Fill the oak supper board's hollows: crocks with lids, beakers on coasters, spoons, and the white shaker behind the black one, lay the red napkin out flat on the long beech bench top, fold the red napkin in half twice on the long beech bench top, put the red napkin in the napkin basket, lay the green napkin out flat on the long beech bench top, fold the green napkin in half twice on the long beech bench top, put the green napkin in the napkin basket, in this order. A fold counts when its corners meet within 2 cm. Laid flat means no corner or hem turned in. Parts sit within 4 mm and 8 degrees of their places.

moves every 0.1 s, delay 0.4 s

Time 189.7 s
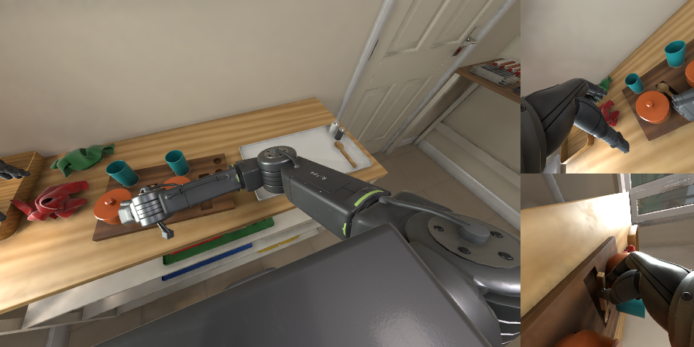C556 R413626298479582553407500463001t513530604i513550607m506538554r492536548l482535544e513584310 L383572284500600500536500407081t513510603i518411604m503410605r489410602l476412586e379555194 E480555

hold
hold
R502500499
hold
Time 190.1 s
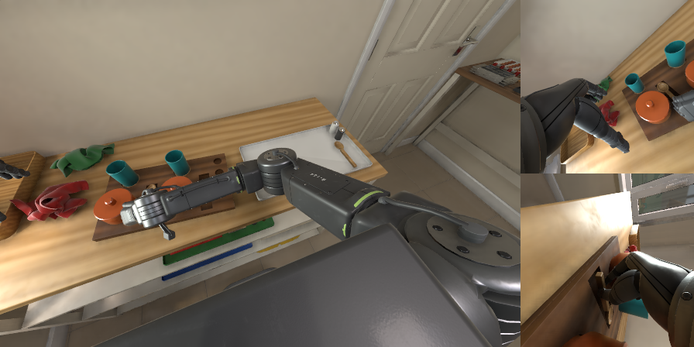C556 R413627298479582553407500463001t513530604i513550607m506538554r492536548l482535544e513584310 L383572284500600500536500407081t513510603i518411604m503410605r489410602l476412586e379555194 E480555

hold
hold
R501500499
R501501499t500505499i501493498
Rt500502499i500498499
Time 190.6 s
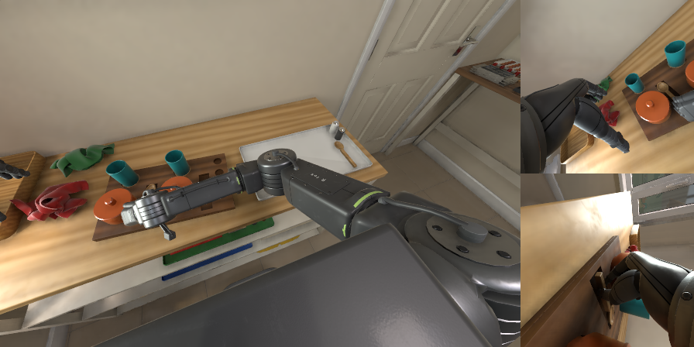C556 R413628298479582553407500463001t513530604i513550607m506538554r492536548l482535544e514585309 L383572284500600500536500407081t513510603i518411604m503410605r489410602l476412586e379555194 E480555

R501501499t500499500i500501500
Rt500499500i500501500
Rt500498500i500502500
Rt500498500i500503500
Rt500496500i499507500m500500501r500500501l500500501
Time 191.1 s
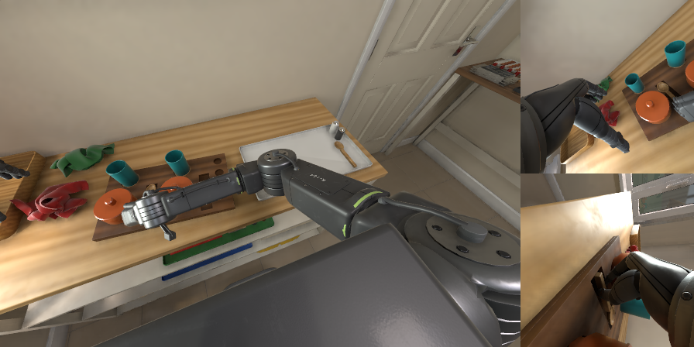C556 R413628298479582553407500463003t512529604i513550606m506538554r492536548l482535544e514585309 L383572284500600500536500407081t513510603i518411604m503410605r489410602l476412586e379555194 E480555

Rt500495500i499507499m500498503
Rt500494500m500500503r500498503l501498503
Rt500493500i499508500m500498504r500498503
Rt500492501r500499502l500499503
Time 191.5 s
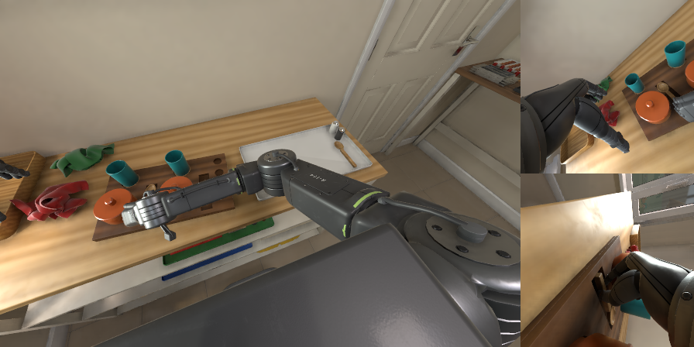C556 R413628298479582553407500463005t512527604i513550606m506538554r492536548l482535544e513585309 L383572284500600500536500407081t513510603i518411604m503410605r489410602l476412586e379555194 E480555

R501497499t500498501i499504501m499500504r500500504l500500504
R502494499t500504500i500498500m499501502r500500502l500500502
R502490498t501509498i501493499m500501499r500501499l500501499
R503485497i501493498m500500498r500500498l500500498
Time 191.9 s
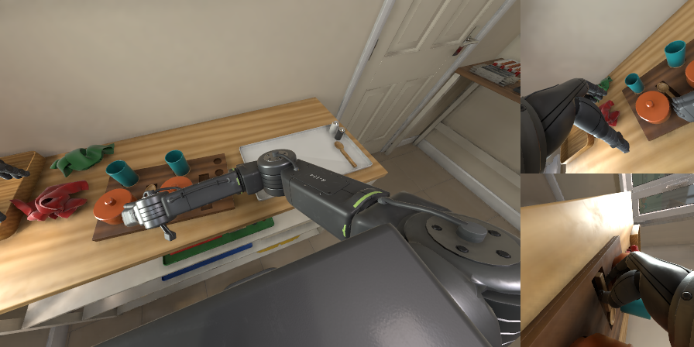C556 R413628298479582553407500463004t513526603i513551603m506536559r492534552l483533547e514585309 L383572284500600500536500407081t513510603i518411604m503410605r489410602l476412586e379555193 E480555

R504479496t501504499i501497499
R506475494t500498500i500503500m500500501r500500501l500500501
R507474494t500492501i499508501m500500502r500499502
R507477494t500492501i499508501r500499502
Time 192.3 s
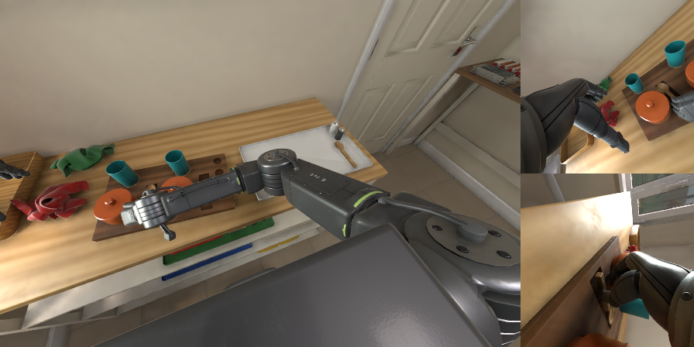C556 R413627298479582553407500463002t513529603i513550604m505536560r492534553l482533548e514584310 L383572284500600500536500407081t513510603i518411604m503410605r489410602l476412586e379555194 E480555

R505484496t500494501m500500502r500500502l500500502
Ri500502501
hold
hold
